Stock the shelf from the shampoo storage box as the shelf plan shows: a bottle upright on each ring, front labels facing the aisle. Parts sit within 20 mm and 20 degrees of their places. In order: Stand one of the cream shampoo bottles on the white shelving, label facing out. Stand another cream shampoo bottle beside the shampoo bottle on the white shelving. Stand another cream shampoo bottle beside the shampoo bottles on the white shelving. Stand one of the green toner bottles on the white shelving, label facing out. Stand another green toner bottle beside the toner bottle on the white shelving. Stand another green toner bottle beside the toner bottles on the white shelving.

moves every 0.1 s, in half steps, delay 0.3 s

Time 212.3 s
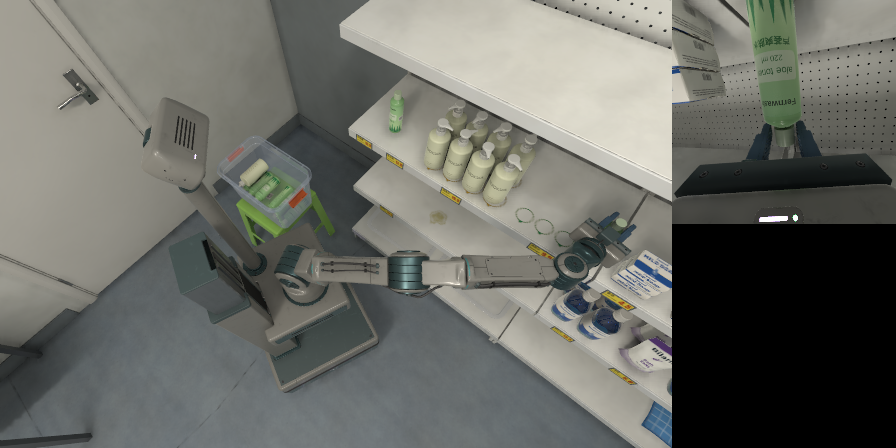C561 R657709351581510557443499582034e521704322

R399504465498482500500
R389520491498468500504
R383534528496458499500e451470471
R379540557494452499500
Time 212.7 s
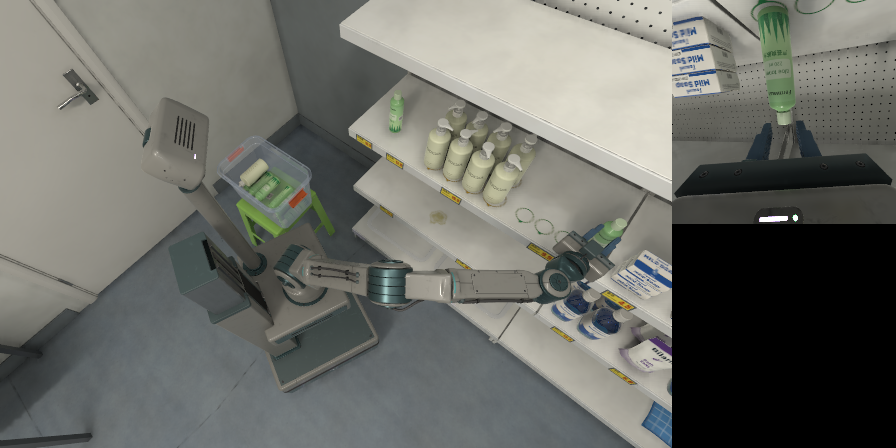C561 R643707342581510558442500581034e510694313

R376542574491450497497
R376544576491450497500
R376542576493450497500
R377544578493450497500
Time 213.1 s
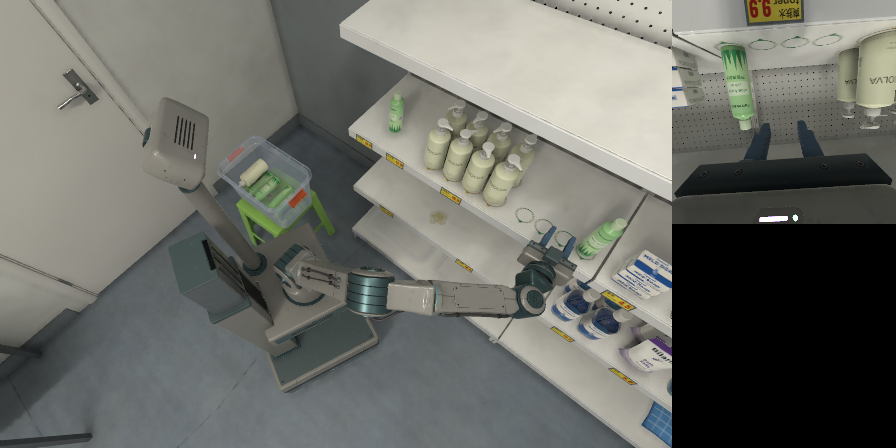C561 R620714349561512578421503561037e499687306

R378544576493452495500
R378544574493452495500
R378544574491454497500
R378544574491454497500
